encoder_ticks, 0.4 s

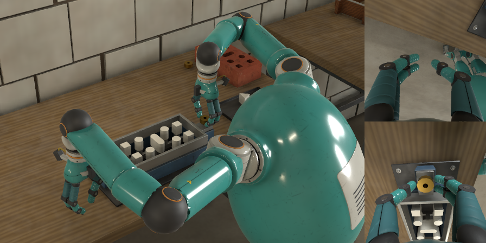R joints 102 63 -56 139 -78 97 125, 317 -125 945, 1 0 -100, -91 41 0, 37, tips 0 -27 146, 12 26 146, -12 26 146. L joints 118 121 -80 116 -69 99 -76, 347 459 1029, -1 0 -100, -15 -99 0, 24, tips 0 21 146, 12 -20 146, -12 -20 147. Torso joints 412. Base. Camera -391 1312 2059, 39 -72 -58, -87 -49 2
3204,2763,1405,3634,1163,3149,3465,37,0,-27,146,12,26,146,-12,26,146,3386,3421,1134,3364,1262,3173,1178,24,0,21,146,12,-20,146,-12,-20,147,412,0,0,2048

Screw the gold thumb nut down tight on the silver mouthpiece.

3184,2750,1429,3634,1160,3167,3179,38,0,-28,146,12,27,146,-12,27,146,3386,3421,1134,3364,1262,3173,1178,24,0,21,145,12,-21,146,-12,-21,146,412,0,0,2048
